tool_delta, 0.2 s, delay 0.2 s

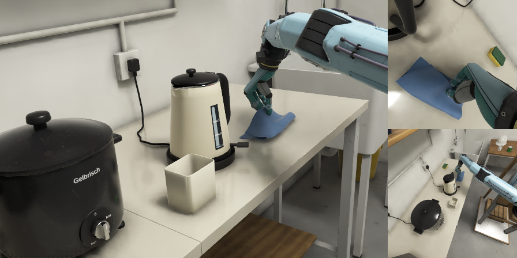R 186 412 1180, 30 94 -17, -82 34 47, 0, tips 16 35 124, 20 47 124, 4 47 125, -12 47 122, -28 49 110. Camera 1276, -3 36 93, 100 7 0

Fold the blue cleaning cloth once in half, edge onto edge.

R503523513491500500500t500509497i500493498m500496498r500501500l500500500
